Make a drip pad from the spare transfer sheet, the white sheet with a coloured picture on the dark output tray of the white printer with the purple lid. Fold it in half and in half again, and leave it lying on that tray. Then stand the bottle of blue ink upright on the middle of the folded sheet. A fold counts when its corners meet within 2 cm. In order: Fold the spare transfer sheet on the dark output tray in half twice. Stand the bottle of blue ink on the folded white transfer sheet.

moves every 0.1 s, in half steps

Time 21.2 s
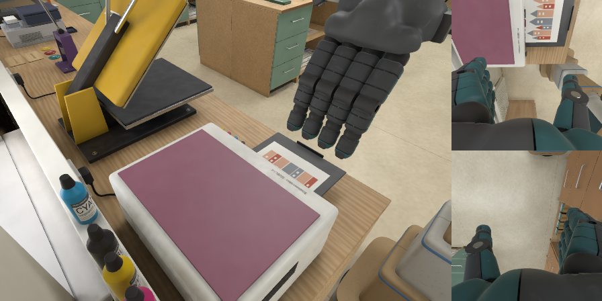C542 R638596524500600500426500432156t500404681i543593684m514593684r486593684l457593684e700548470 L553559346500600500574500568156t500597680i543407683m514407683r486407683l457407683e591471274

R504496499 L510494488
L510494490
L513496495504498499500e500500500
L520500506509494496500
R505498497 L526504517515488493500
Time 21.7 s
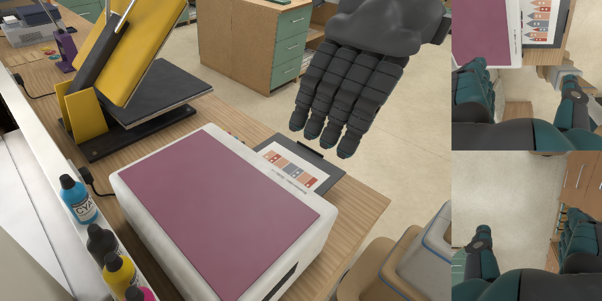C542 R638596524500600500426500432156t500404681i543593684m514593684r486593684l457593684e700548470 L555560349502600504571495570156t500597680i543407683m514407683r486407683l457407683e591472274

L533508528518484490500e496516493
L539508539524478487500e496524493
L544506552529474482500e495532485
L548502563534468476500e494544483
L550496571539462471500e494554483
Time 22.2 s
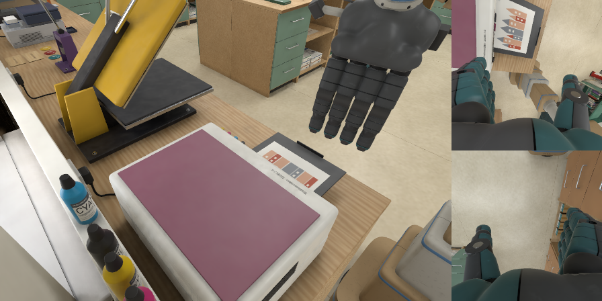C542 R638596524500600500426500432156t500404681i543593684m514593684r486593684l457593684e700548470 L565563366515594532548465580156t500597680i543407683m514407683r486407683l457407683e590478272

L550486579542458466500e496560480
L547476584543452460500
L541464587545448451500
L533450585545444445500
L519442580546440437500
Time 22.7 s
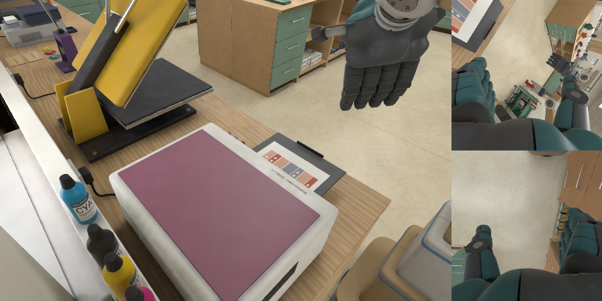C542 R638596524500600500426500432156t500404681i543593684m514593684r486593684l457593684e700548470 L574555391524563574484427567156t500597680i543407683m514407683r486407683l457407683e590493267

L504432575546436429500
L489428562546436420500
L471430545545436413500
L453440529545436404500
L439452511546438398500
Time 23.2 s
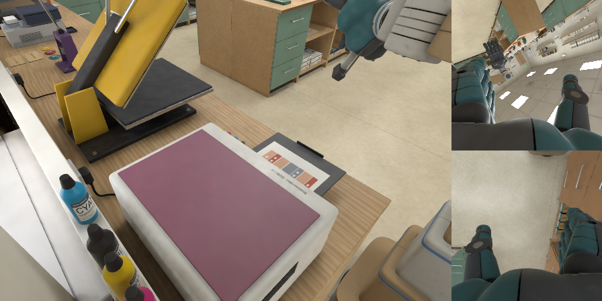C542 R638596524500600500426500432156t500404681i543593684m514593684r486593684l457593684e700548470 L564538407499514599407463504156t500597680i543407683m514407683r486407683l457407683e593515263

L429472493544438392500
L426498477543440388500
L429526464543442386500
L441550455543446384500
L462564457540450389500
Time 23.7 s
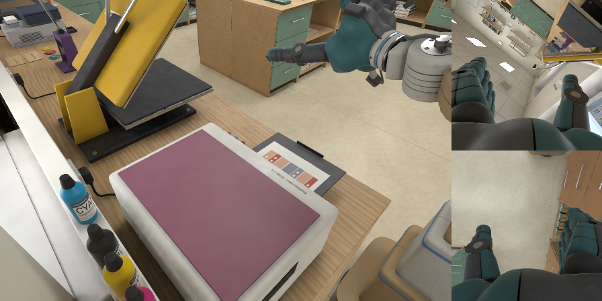C542 R638596524500600500426500432156t500404681i543593684m514593684r486593684l457593684e700547470 L544545400451505587438569462156t500597680i543407683m514407683r486407683l457407683e604541264

L486570464534454401500
L511574475530458410500
L521572483520464422500
L513562493502472442500
L495552503481484467500
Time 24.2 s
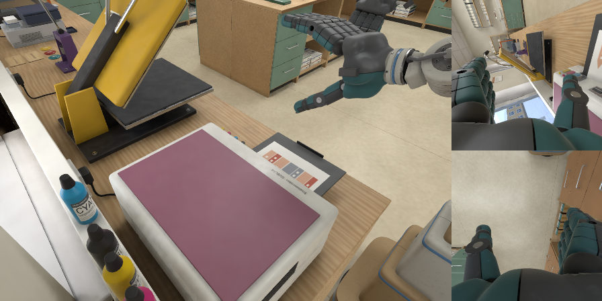C542 R639596524500600500426500432156t500404681i543593684m514593684r486593684l457593684e700547470 L545566396436533569513593467156t500597680i543407683m514407683r486407683l457407683e614561272

L484542512466494483500
L491536516460502486500
L504532518460510486500
L516532519465514481500
L522536518473510469500
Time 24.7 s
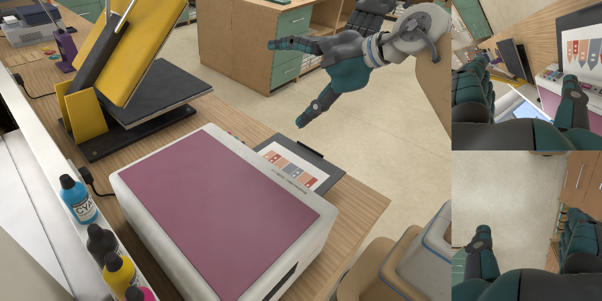C542 R638596524500600500426500432156t500404681i543593684m514593684r486593684l457593684e700548470 L544578400448565555523574436156t500597680i543407683m514407683r486407683l457407683e606567290

L524546517480502455500
L526548517486496446500
L530542516490492445500
L534528513493490448500
L535516511492492455500
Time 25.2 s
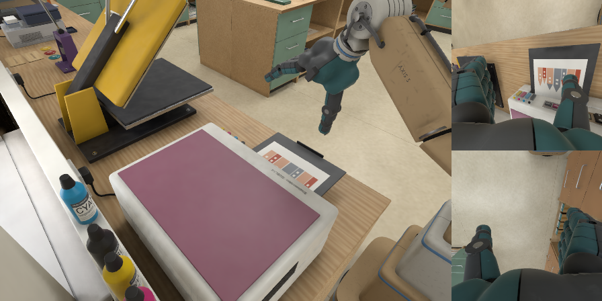C542 R638596524500600500426500432156t500404681i543593684m514593684r486593684l457593684e700548470 L553590405483588545557546432156t500597680i543407683m514407683r486407683l457407683e598567306

L535506509492496461500
L535500509492498465500
L530498508496498470500
L526496505495500477500
L521492504496500482500
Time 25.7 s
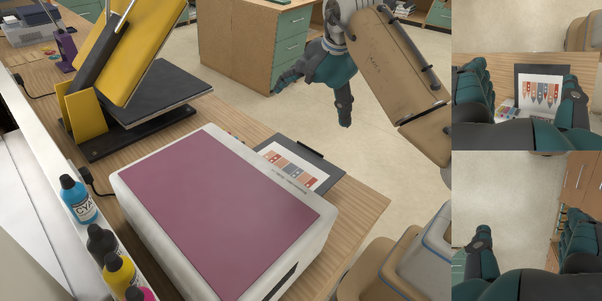C542 R638596524500600500426500432156t500404681i543593684m514593684r486593684l457593684e700548470 L561591407509591540568524430156t500597680i543407683m514407683r486407683l457407683e594565315

L515492503497500488500
L508494500499500494500
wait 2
L504496499
hold
L496518493495500503500t500494500i500506500m500506500r500506500l500506500
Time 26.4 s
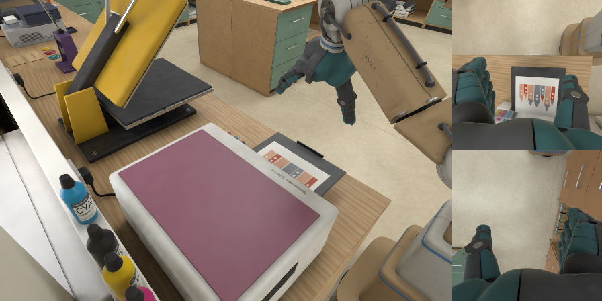C542 R638596524500600500426500432156t500404681i543593684m514593684r486593684l457593684e700548470 L562591407512591539569520430156t500597680i543407683m514407683r486407683l457407683e593564316

L484556483483502508500t500489500i500511500m500511500r500511500l500511500
L475584479475502509500t500488500i500512500m500512500r500512500l500512500
L469590478472500512500t500490500i500511500m500511500r500511500l500511500
L468588474472498512500t500490499i500511500m500511500r500511500l500511500
L466584466472498512500t500490500i500511500m500511500r500511500l500511500
